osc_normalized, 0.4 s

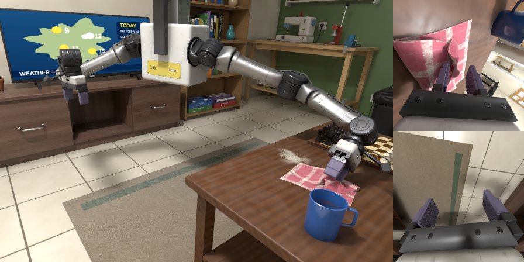R 438 -200 129, 0 0 -100, 0 -100 0, 94. L 285 818 39, 66 -27 -70, 65 -26 72, 35. Camera 1085 820 437, -79 -49 -37, -54 84 4

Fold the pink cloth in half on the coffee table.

[0.000, 0.000, 0.000, 0.000, 0.000, 0.000, -1.00, 0.051, -0.019, -0.002, 0.000, 0.000, 0.000, 0.25]
